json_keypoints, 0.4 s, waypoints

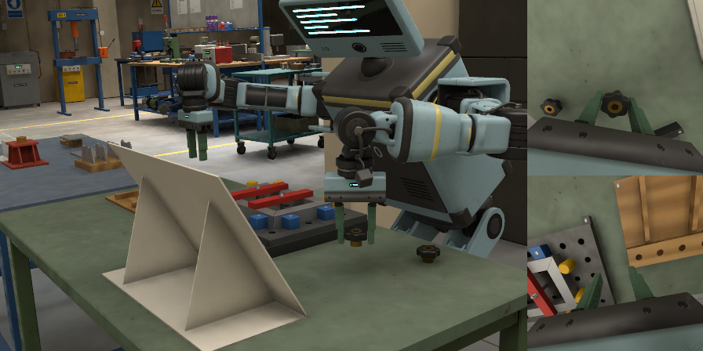R 538 -270 145, 0 0 -100, 1 -100 0, 46. L 557 378 78, 0 0 -100, 71 -70 0, 44. Base. Camera 1335 1242 465, -54 -81 -22, -83 56 -5
{"right": {"points": [538.0, -269.8, 265.1, 537.6, -236.9, 145.1, 538.2, -302.7, 145.1]}, "left": {"points": [557.8, 378.2, 197.5, 580.4, 355.8, 77.4, 534.5, 401.0, 77.6]}, "base": [0.0, 0.0, 0.000]}

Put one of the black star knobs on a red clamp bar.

{"right": {"points": [537.9, -269.9, 265.1, 537.5, -236.9, 145.1, 538.1, -302.8, 145.1]}, "left": {"points": [553.8, 351.9, 270.7, 573.7, 333.6, 150.6, 533.6, 370.5, 150.7]}, "base": [0.1, 0.0, 0.000]}
